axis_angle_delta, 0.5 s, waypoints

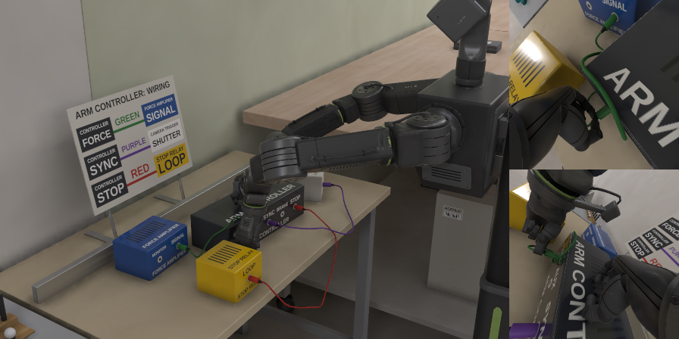R 601 118 918, 7 11 -99, 51 85 13, 13, tips 13 21 89, 14 58 92, 5 37 63, -8 33 55, -18 33 50. L 519 212 856, 1 -50 -86, -8 -86 50, 0, tips 13 -32 90, 16 -44 91, 6 -37 53, -8 -35 48, -18 -34 43. Base. Camera -336 1501 1736, 50 -77 -39, -84 -54 -1

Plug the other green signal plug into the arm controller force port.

right position: 0.0 0.0 -1.0; rotation: 0.37 0.45 -0.81 0.5; gripper: 1.8; thumb: 0.2 -0.4 0.5; index: 0.0 0.1 0.0; middle: 0.0 0.0 0.0; ring: 0.0 0.1 -0.1; little: 0.1 -0.1 0.0
left position: 1.4 -0.1 0.0; rotation: -0.10 -0.38 -0.92 0.2; gripper: 0.0; thumb: 0.4 -1.9 -1.2; index: 0.5 1.8 -1.4; middle: 0.0 0.0 0.0; ring: 0.0 0.0 0.0; little: 0.0 0.0 0.0
base: 0.0 0.0 0.0
